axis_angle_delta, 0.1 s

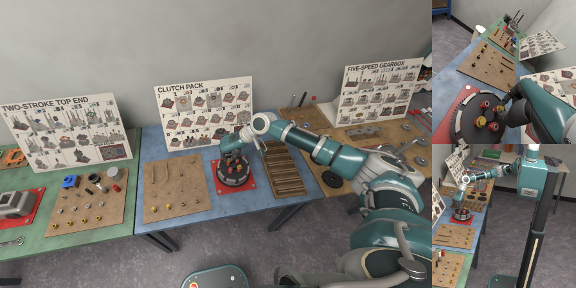R 505 -142 901, 0 0 -100, 20 98 0, 1, tips 13 35 124, 17 57 126, 7 45 63, -10 43 56, -22 42 51. Base. Head -11 53. Camera 126 -18 1529, 59 -11 -80, -19 -98 0

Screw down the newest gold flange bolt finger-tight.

position: 0.0 -0.1 0.1; rotation: -0.94 0.33 0.01 0.5; gripper: 0.1; thumb: 0.0 -0.1 0.0; index: 0.0 0.1 0.0; middle: 0.0 0.0 0.0; ring: 0.0 0.0 0.0; little: 0.0 0.0 0.0
base: 0.0 0.0 0.0
